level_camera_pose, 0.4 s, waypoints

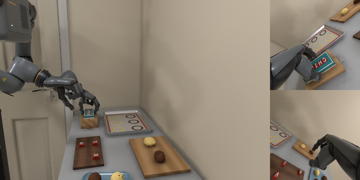R -218 199 702, 42 91 2, 89 -42 16, 19, tips 17 22 124, 26 70 125, 6 44 75, -13 40 66. L -262 344 1052, 0 100 0, -97 0 -23, 52, tips 17 -12 124, 27 -80 124, 6 -81 124, -13 -41 58. Camera 418, 0 20 98, 100 -1 0
R445550426542591502589458516019t500500500i500500500m500500500r500500500 L435586513500600500403500477052t500500500i500500500m500500500r500500500

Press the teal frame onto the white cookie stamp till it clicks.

Rt500499500m500500499 L435585513501600500403501477037t500494500i500504499m500503499
